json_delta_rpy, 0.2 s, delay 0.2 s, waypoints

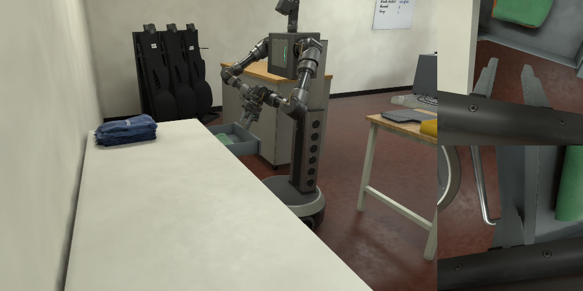R 322 -73 755, 39 11 -91, 88 23 41, 0. L 436 179 899, 47 -10 -88, -88 -3 -47, 34. Base. Camera 1075 1861 1446, -25 -90 -36, -96 28 -2

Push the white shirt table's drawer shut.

{"right": {"position": {"x": 50.7, "y": -1.8, "z": 0.9}, "rotation": {"roll": 1.7, "pitch": -8.7, "yaw": -0.6}}, "left": {"position": {"x": -0.3, "y": 0.7, "z": -1.3}, "rotation": {"roll": -0.2, "pitch": -0.6, "yaw": 0.4}}, "base": {"forward": -0.1, "left": 0.0, "turn_left": 0.0}}
